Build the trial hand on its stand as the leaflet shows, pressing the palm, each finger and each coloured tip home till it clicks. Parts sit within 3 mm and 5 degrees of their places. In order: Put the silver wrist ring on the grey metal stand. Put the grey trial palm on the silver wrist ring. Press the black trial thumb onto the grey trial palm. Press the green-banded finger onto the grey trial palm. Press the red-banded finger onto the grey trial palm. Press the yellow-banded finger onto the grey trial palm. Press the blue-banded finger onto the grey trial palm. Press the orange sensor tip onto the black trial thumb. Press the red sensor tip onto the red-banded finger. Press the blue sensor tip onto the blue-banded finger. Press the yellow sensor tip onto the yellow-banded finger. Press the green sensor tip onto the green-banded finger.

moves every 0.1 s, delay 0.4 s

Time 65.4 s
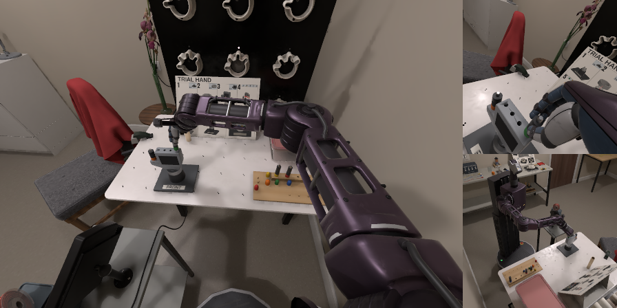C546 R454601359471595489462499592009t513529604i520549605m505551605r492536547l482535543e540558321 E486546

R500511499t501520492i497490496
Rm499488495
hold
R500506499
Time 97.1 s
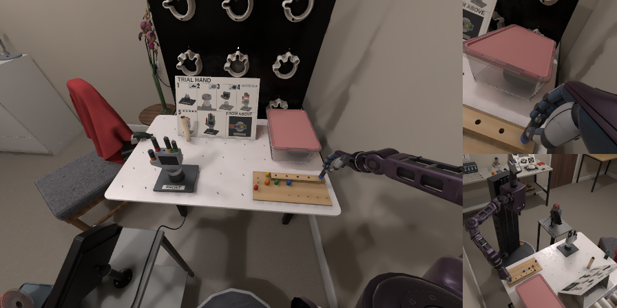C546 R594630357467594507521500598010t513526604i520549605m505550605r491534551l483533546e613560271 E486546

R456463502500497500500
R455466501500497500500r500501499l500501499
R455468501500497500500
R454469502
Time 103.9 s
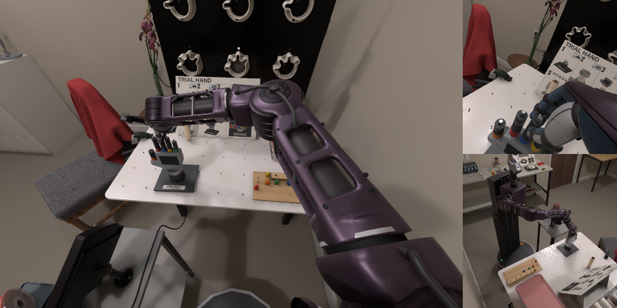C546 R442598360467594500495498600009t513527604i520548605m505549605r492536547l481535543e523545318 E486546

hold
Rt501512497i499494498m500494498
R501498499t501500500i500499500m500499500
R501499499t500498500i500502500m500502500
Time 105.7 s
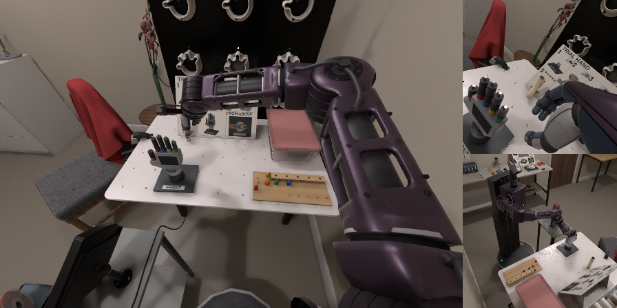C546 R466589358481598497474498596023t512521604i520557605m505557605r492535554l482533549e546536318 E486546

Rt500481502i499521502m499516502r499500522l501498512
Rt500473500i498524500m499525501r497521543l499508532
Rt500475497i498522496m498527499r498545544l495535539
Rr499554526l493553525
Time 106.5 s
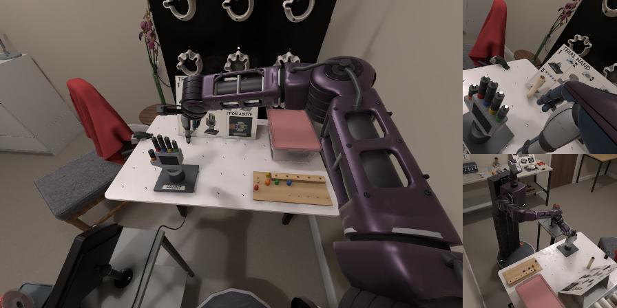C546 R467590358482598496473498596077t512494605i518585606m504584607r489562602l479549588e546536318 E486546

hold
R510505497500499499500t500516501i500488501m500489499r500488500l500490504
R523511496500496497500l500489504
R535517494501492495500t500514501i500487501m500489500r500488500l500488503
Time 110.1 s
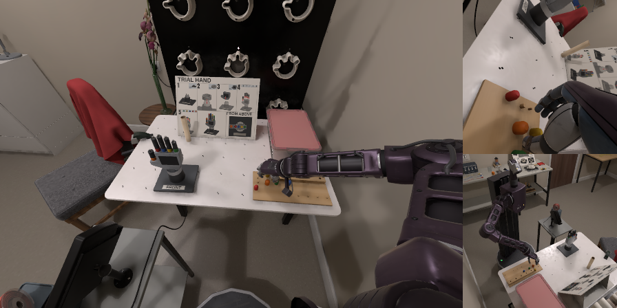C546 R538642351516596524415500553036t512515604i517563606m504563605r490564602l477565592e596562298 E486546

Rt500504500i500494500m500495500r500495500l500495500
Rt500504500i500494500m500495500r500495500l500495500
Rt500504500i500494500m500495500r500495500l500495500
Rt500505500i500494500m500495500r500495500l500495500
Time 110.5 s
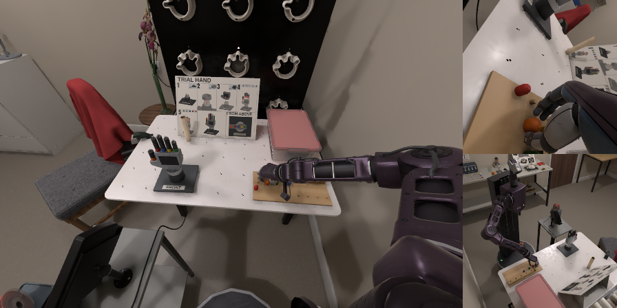C546 R538649352516596525415500553022t513521605i517555606m504557605r490557602l477558592e595566299 E486546

R500500499t500500499i500499499m500495500r500495500l500495500
Rt500504499i500496499m500500499r500493500l500494500
Rt501510498i500494498m500500499r500494500
Rt501510498i500495499
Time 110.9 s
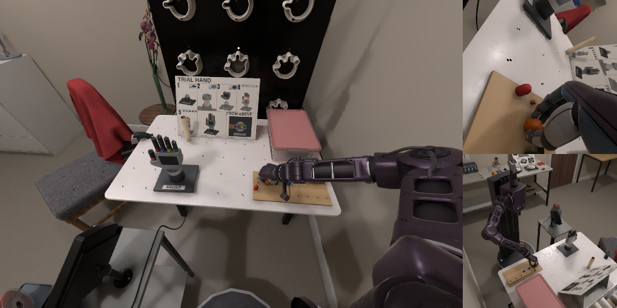C546 R538649352516596525415500553015t512523605i518550606m504551605r490551602l477552592e595566299 E486546

Rt501507499
Rm500498499
R498492500
R495479500t501507498
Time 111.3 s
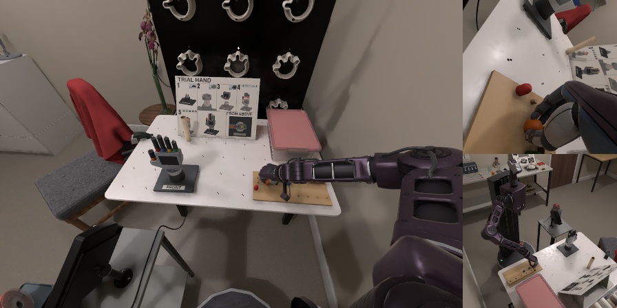C546 R539649352516596525416500553014t512524605i518549606m503552605r490545602l477546592e595566299 E486546

R487467500
R475460501
R465458502500501500500i499494498e488480513
R460460502500502500500e484482516
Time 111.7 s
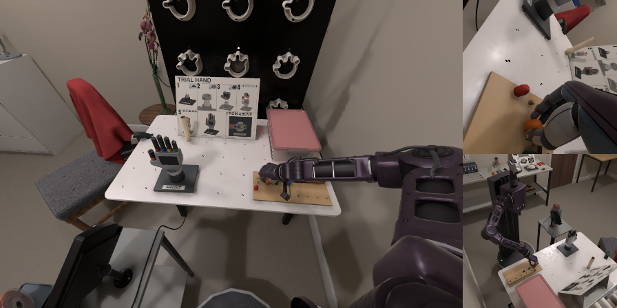C546 R538645352516596525416500554014t512524605i518549606m503551605r490544602l477546592e595564298 E486546

R458462503500503500500t501507498e478483518
R457464503t501508498e475482519
R456465502500502500500e472483519
R455467502500502500500e467482519
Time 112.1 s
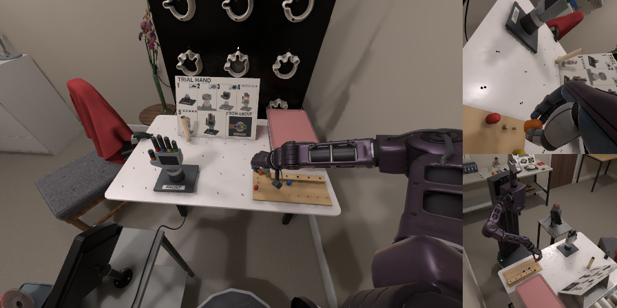C546 R527630353516596525416500554014t512524605i518549606m503551605r490544602l477546592e593558301 E486546

R454468503500502500500
R453468503501502500500
R453469503501502500500
R452471502500502500500
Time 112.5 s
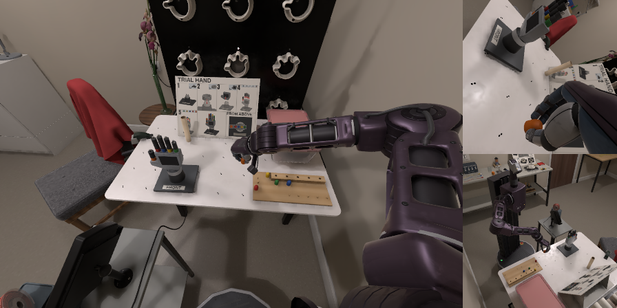C546 R510616354516596524418500557014t512524604i518549606m503551605r490544602l477546592e583551309 E486546

R452472502500502500500
R450473502501502500500e453484507
R450475503501502500500e452485504
R449475503501502500500e450487501
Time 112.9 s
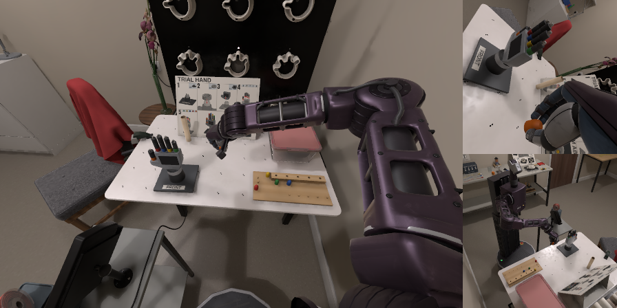C546 R491603355517596524420500560014t512524604i518549606m503551605r490544602l477546592e567543315 E486546

R449478503500502500500
R448479503500502500500
R446483503501502501500
R445488502501502501500
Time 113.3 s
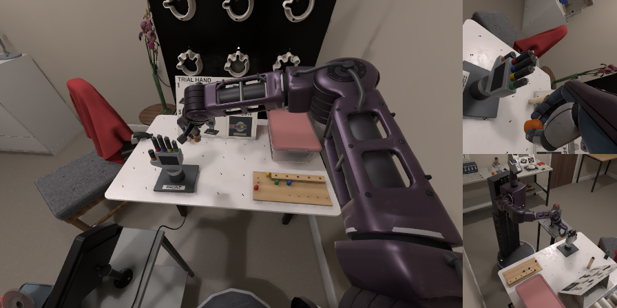C546 R470592356519595523422500562014t512524604i518549606m503551605r490544602l477546592e548537318 E486546

R445497502501502500500e441518486
R448508503502502500500e441531483
R458525503e451539483
R475541502501501500500
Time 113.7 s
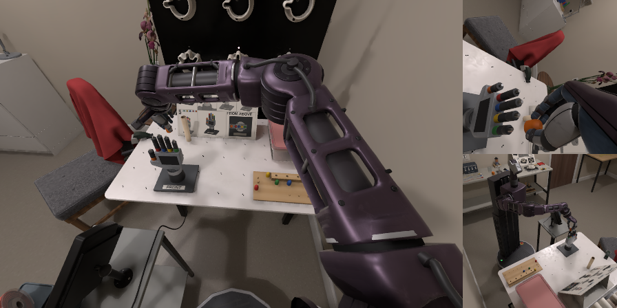C546 R445584358519596522424500565014t512524604i518549606m503551605r490544602l477546592e520536315 E486546

R488547501
R497543500
R500530500e499524499
R501514500
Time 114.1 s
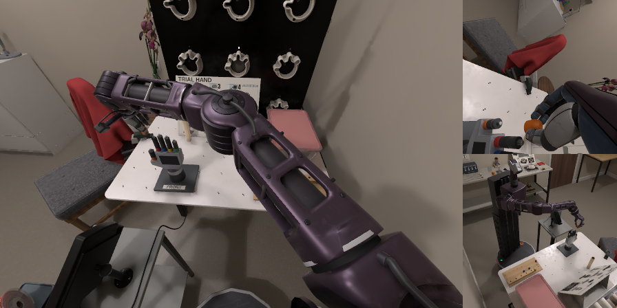C546 R429593359520596521425501567014t512524604i518549606m503551605r490544602l477546592e500550308 E486546

hold
R500500499
hold
hold
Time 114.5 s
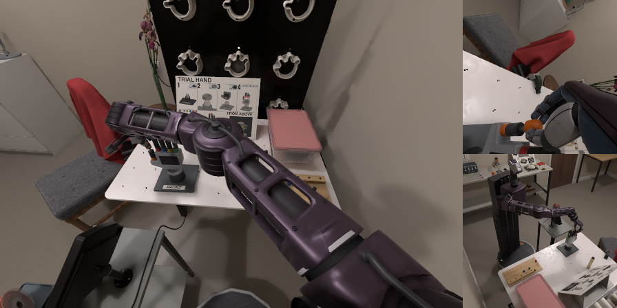C546 R427606359520595522426500567014t512524604i518549606m503551605r490544602l477546592e498559307 E486546

R501500499500500501500
R502501499500500502500
R501502499
R501502499
R500504499
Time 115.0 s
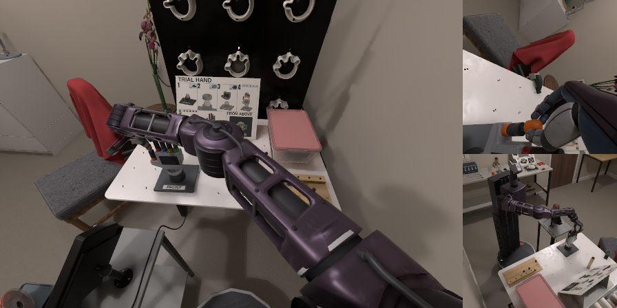C546 R427606359520595522425500567014t512524604i518549606m503551605r490544602l477546592e498559307 E486546

R500505499
hold
hold
hold
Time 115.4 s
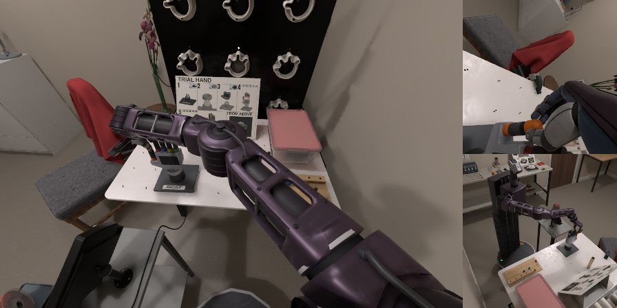C546 R428607359518596522425499567014t512524604i518549606m503551605r490544602l477546592e499560308 E486546

R500502499t503514496i500490496m500497499
R500503499t504523492i499486494m500495499
R500505499t504525490i499484493m500494498
R500507500m501493498l500499500
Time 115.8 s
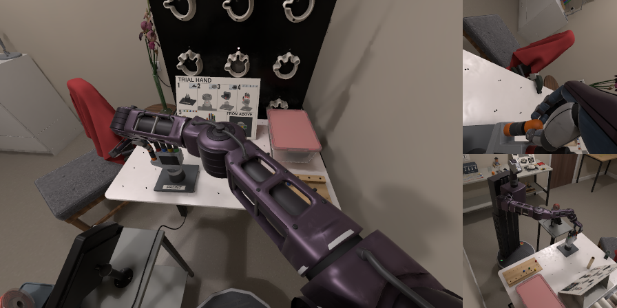C546 R428608359518596522425499567013t512524604i517549606m503551605r490544602l477546592e499560308 E486546

R500509500
R500511500m501492497
R500512501t504523491
R500512501
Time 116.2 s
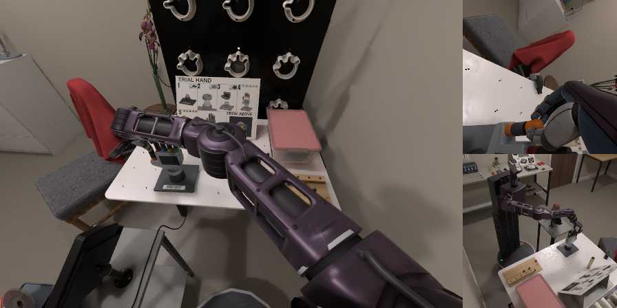C546 R427608359518596522425498567011t512526604i518548606m503552605r490544602l477546592e499561308 E486546

hold
hold
R500505501
R500502501
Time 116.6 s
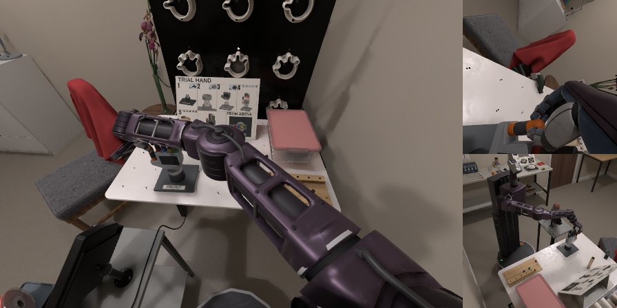C546 R427610360518596523425498567010t512526604i518547605m503552605r490544602l477545592e498562308 E486546

R500501501
hold
hold
Rt503512496i499493497m500495498
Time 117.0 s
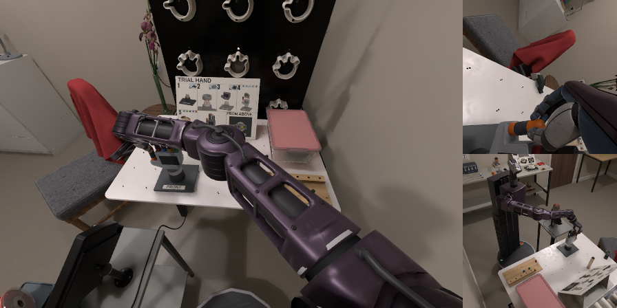C546 R427610359518596522425498567010t512526604i518547605m503552605r490544602l477545592e499562308 E486546

Rt499500500i500499500m500499500
Rt500498500i500502500m500502500r500502500l500502500
R500501500t500496500i500504500m500505500r500505500l500505500
Rt501496500i500509500m500506500r500510500l500511500
Rt501496500i500510500m500504500l500509500
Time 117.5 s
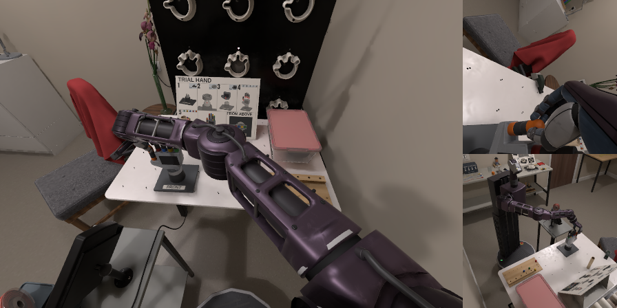C546 R428610359518596522425499567012t512525604i518547605m503552605r490544602l477545592e499562308 E486546

Ri500506500r500509500l500508500
Rt501501501l500505500
hold
hold
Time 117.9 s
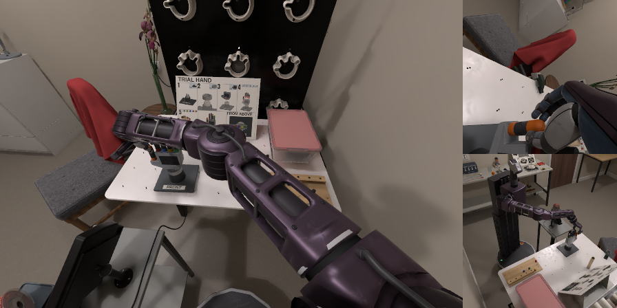C546 R428610359518596522426499567021t512521604i518553605m503557606r490551602l477552592e499562308 E486546

R500491499t500501500m500499500
R500477499
R503463497500501500500
R509454493498502501500e516472508
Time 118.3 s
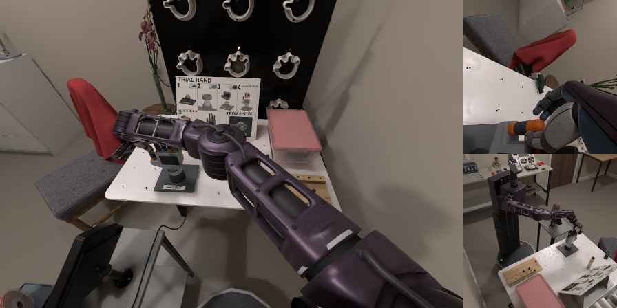C546 R428610359518596522426499567023t513521605i518557605m503558606r490557602l476559592e499562308 E486546

R519453489497503503500e528470515
R531460484496505504500e543472518
R530472485496504504500e538479515
R517487491497502502500
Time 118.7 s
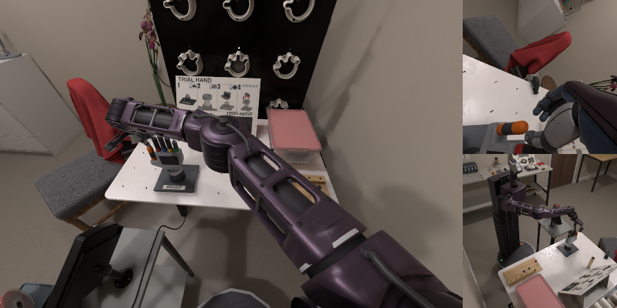C546 R429596358518596521426499568022t513522605i518557605m503557606r490558602l476559592e502554310 E486546

hold
hold
hold
hold
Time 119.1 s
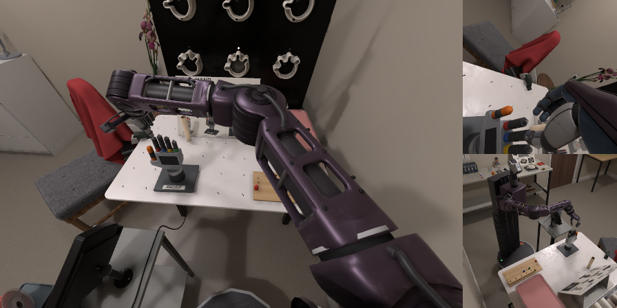C546 R439585353513598516430498571022t513522605i518557605m503557606r490558602l476559592e515546316 E486546

hold
R501500498
hold
hold
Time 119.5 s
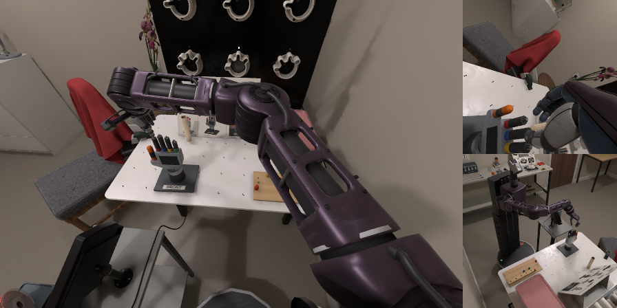C546 R439585353514598516430499571022t513522605i518557605m503557606r490558602l476559592e516546316 E486546

hold
Rt500499500i500501501m500501500
Rt500492501i500509502m500506501r500496498l501499500
Rt500481502i501520502m501516502r501482487l503489496
Rt500473500i501525500m502526501r501477472l506476483
Rt500475497i502523497m502527499r502481461l505475467
Rr501492469l503487466
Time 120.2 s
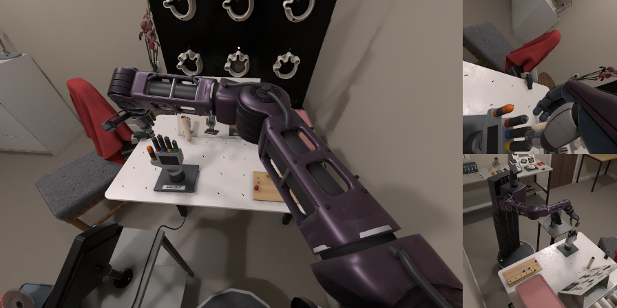C546 R439585353514598516430499571024t512521605i518558606m503557606r490558602l476559592e516546316 E486546

Rr501499481l500497478
Rl500501489
Rr500501497
R507501497t500516501i500488501m500488499r500501498
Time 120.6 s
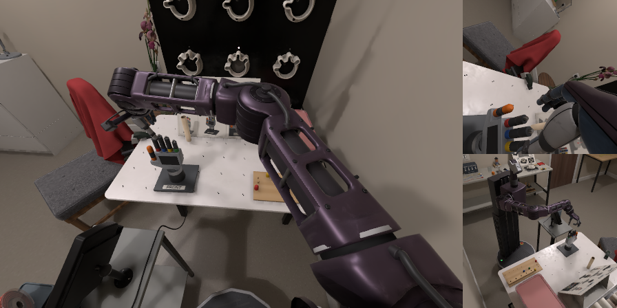C546 R439585353514598516430499571078t512494605i520586605m505585607r491533568l482533568e516546316 E486546

R520503494499501501500t500517501e522492506
R535505491498502502500i500488500m500489500l500500499e538491509
R545505488497504503500t500512500i500490500m500488500e549493508
R551506487496505504500t500507500i500488500m500488500e553491505
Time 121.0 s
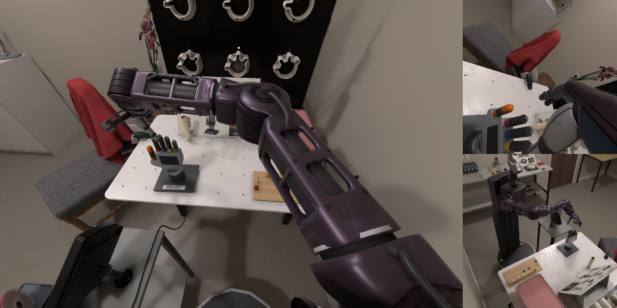C546 R439585353514598516430499571080t512490603i520589604m505590606r492533556l482533551e516546316 E486546

R553506487495505504500t500508500i500489500m500488500e556492501
R554505488494505505500i499500500m501500500e557498498
R554506489494505505500t501513498i499498499m500497499r500500499l500500499e559504494
R553508491495505505500t500502500i500497500m500498500r500500501l501500500
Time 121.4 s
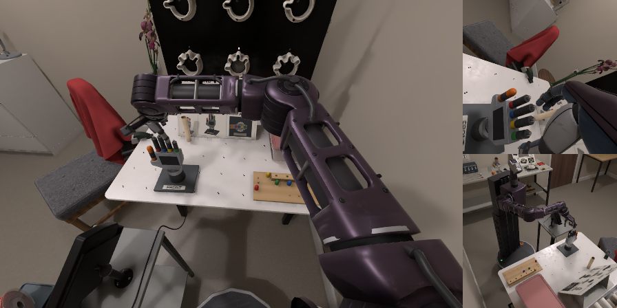C546 R454587349511599513433498574051t512509604i520572606m505573605r492534555l482533550e536542319 E486546

R553509492495506505500t501509499i500491499m500492499r500500499l500500499
R553510494495506505500t500500501i500499500m500499500r500500501l500500501
R553512496495505505500t500497500i500501500m500499500
R552514499496505505500t499494501i500502501
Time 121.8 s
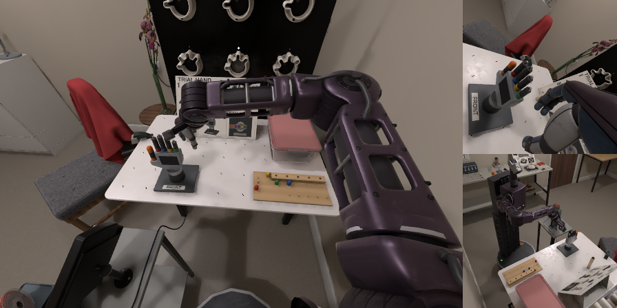C546 R477590345504600505438499579035t513519604i519566605m505567605r492534555l482533550e560543317 E486546

R552517500496505505500
R550519502496505505500
R548523503496505505500
R545528505497505505500
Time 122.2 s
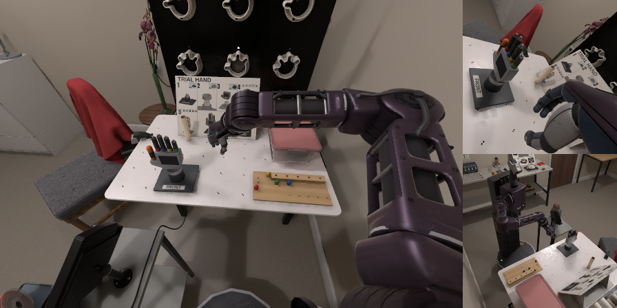C546 R499595344496600499445499583031t513519604i520563605m505563605r492534555l482533550e582549309 E486546

R541533507497506505500
R535539507497506506500
R527545506497505506500
R516550504497504505500
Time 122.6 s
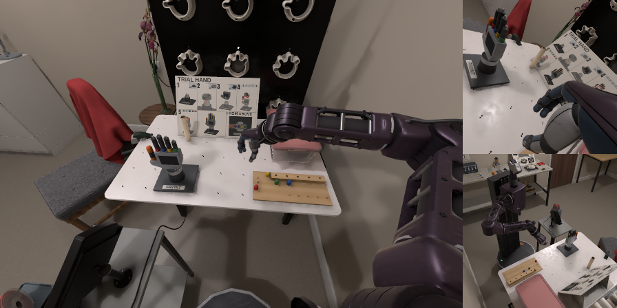C546 R519604345488599494451500587034t512516605i520563606m505563605r492534556l482533550e598556296 E486546

R505551502498504504500e495516504
R496547499499503503500e491514509
R491541496e490516509
R492527496500501500500
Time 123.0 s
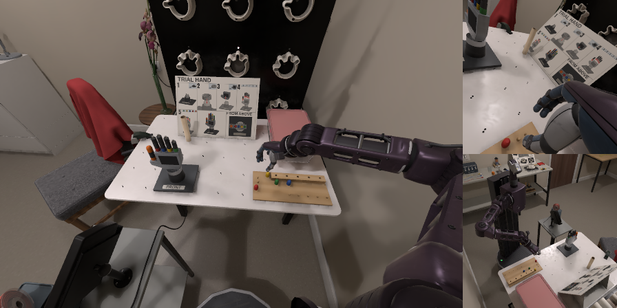C546 R532618348480598491457500590034t512516605i520563606m505563605r492534556l482533550e602560291 E486546

R495512497
hold
hold
hold
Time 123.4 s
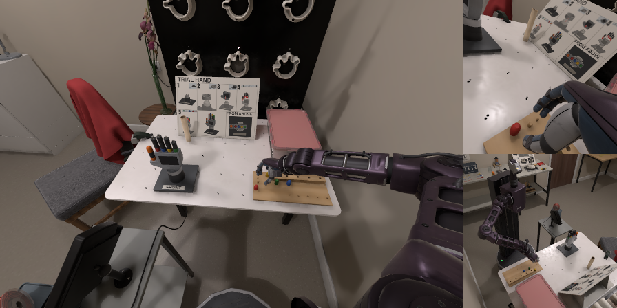C546 R531640347475596489460501592034t512516605i520563606m505563605r492534556l482533550e599568294 E486546

hold
hold
R499499501
hold
hold
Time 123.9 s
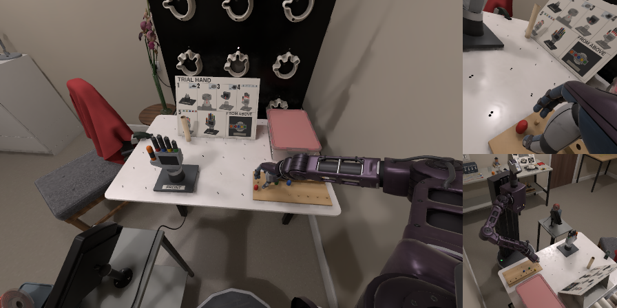C546 R531641347475596489461500592034t512516605i520563606m505563605r492534556l482533550e598569294 E486546

hold
R494510497500500501500t500507500i500493500m500496501
R490519496
R491519496i500493499m500495500
R494512498t500505500i500493500m500494500
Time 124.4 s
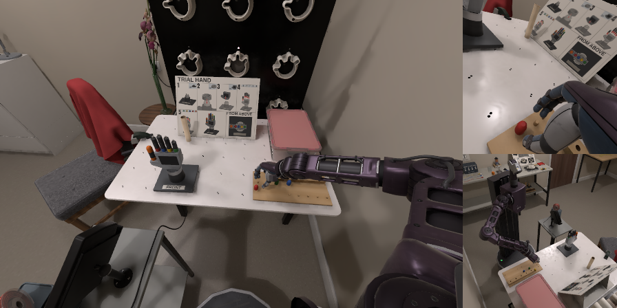C546 R531641348475596489461500592034t512516605i520563606m505563605r492534556l482533550e598569294 E486546

R497505498t500505500i500494500m500494500
Ri500495500m500495500
Rt500505500i500493500m500494500
Rt500505500i500493500m500494500
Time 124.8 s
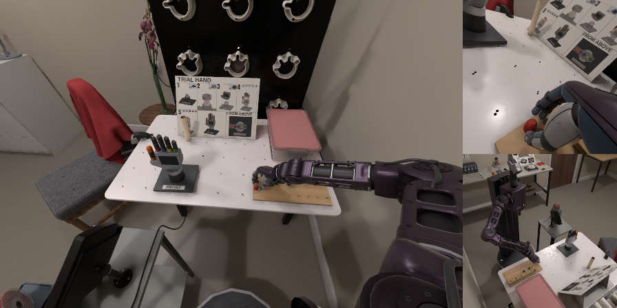C546 R528648346474596489461500592022t512522605i520555605m505558605r492534556l482533550e596573296 E486546

Rt500501500i500496500m500496500
Rt501506498i499498498m500498498r500500499l500500499
Rt501511496i499497497m500497497r500500497l501500498
Ri499498498
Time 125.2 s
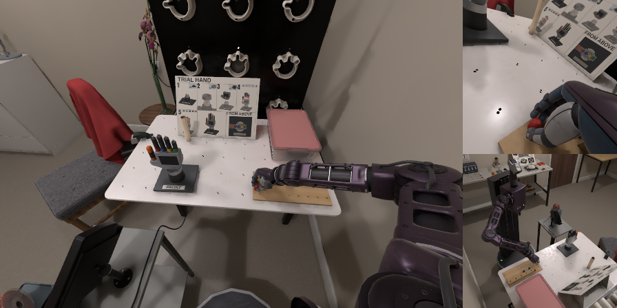C546 R527648346474596489461500592012t512526605i520549606m505552606r492534556l482533550e596574296 E486546

Rt501511497i499495498m500495498l501500498
Rt500509498i499494499r500500498l500500498
Rr500500498l500500498
R497492499
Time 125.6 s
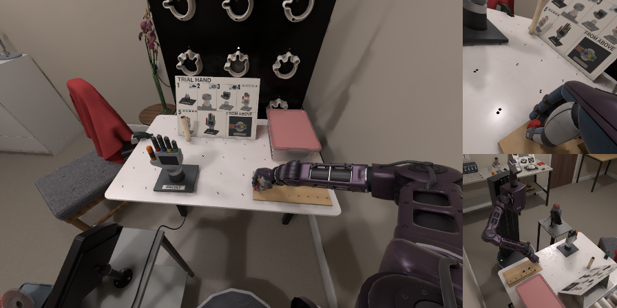C546 R527648346474596489461500592010t513527605i520548605m505552605r492534554l482533549e596574296 E486546

R494479498t501510497r500500498l500500498
R486466496
R474460493
R463460491r500501498l500501499
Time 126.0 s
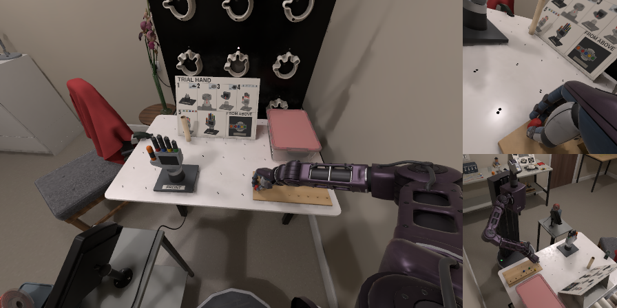C546 R527648346474596489461500592010t512527605i520548606m506551605r492534552l482533547e596573296 E486546

R457461492e485492517
R455464494e480491521
R454465496e474490524
R453466498e469491525
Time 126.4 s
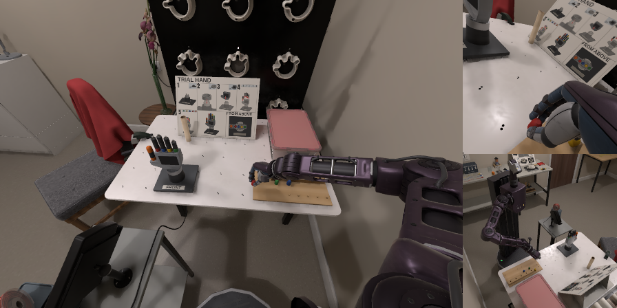C546 R522637345474596489461500592009t512527605i520548606m506551605r492534550l482533545e596570296 E486546

R452466499e465490525
R452468501e464489523
R451468504e459488522
R451469506e456484520
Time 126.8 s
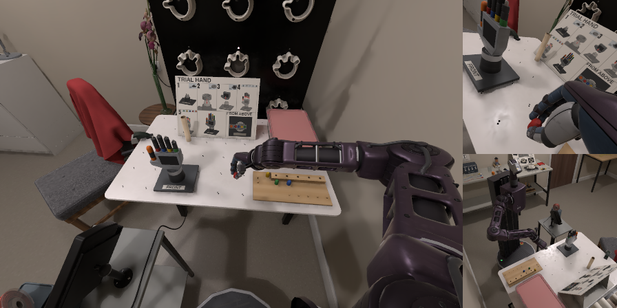C546 R501619342475596489461500592009t512527605i520548606m506551605r492535549l482534545e584566307 E486546

R451470508
R452471509501500500500
R452472511
R451473514
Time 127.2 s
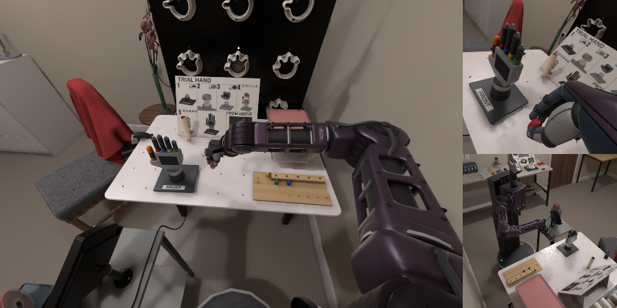C546 R482606343475596489461501592009t512527605i520548606m506551605r492535549l482534545e567560316 E486546

R452474517
R452477520
R452480523501500501500e446488495
R460492520
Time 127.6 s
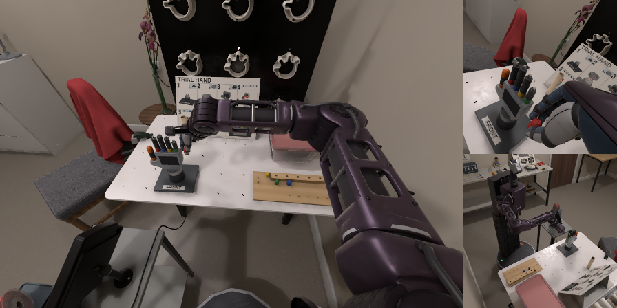C546 R462594347475596489461500592009t512527605i520548606m506551605r492535549l482534545e547555321 E486546

R473507515
R487515508
R496510504
hold
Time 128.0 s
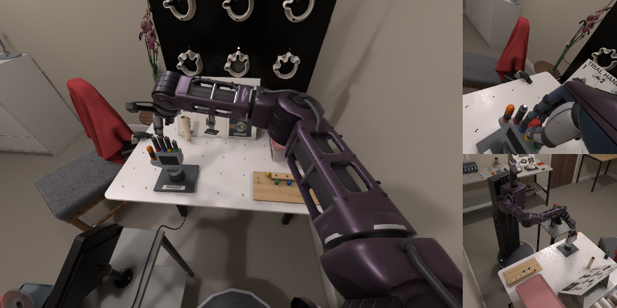C546 R442585356475596488461501592009t512527605i520548606m506551605r492535549l482534545e525550319 E486546

Rt502510497r499501499l500501499
hold
hold
hold
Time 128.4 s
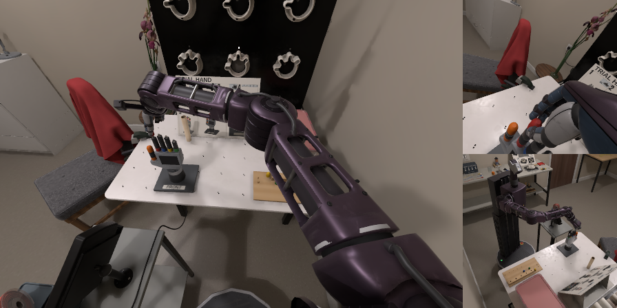C546 R437589359474596489461500592009t512527605i520548606m506551605r492535549l482534545e521552318 E486546

R500501499
R500503500
R500503500
R499503499
